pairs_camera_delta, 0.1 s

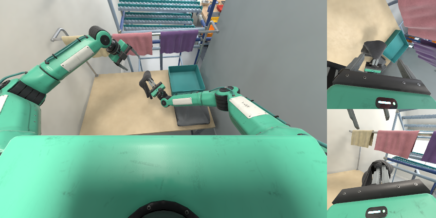R -104 -212 797, -62 -77 16, 76 -64 -11, 4. L -200 -292 673, 38 12 92, 66 -73 -18, 100. Base. Head 0 62. Camera 901, 0 -47 -89

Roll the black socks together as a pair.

R: position x=-2 y=-1 z=-2 rotation rx=+5.9 ry=+6.1 rz=-0.4 grip=-4 | L: position x=+0 y=+0 z=+0 | base forward=+0 left=+0 turn_left=+0.0 | head pan=-0.1 tilt=+0.0
